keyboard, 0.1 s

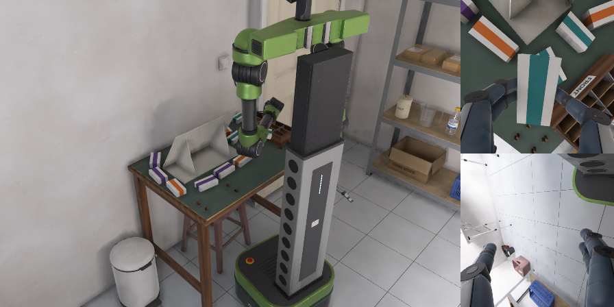R 579 1491 1771, 50 75 -42, -57 66 50, 126, tips 0 -75 146, 12 74 147, -12 74 147. L 173 1218 2065, -25 96 14, 7 -13 99, 49, tips 0 32 145, 12 -34 147, -12 -34 146. Base. Camera 2168, 0 55 83, 100 0 0

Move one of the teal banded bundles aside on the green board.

L> d7 f11 s24 k1 e2 l1 x15
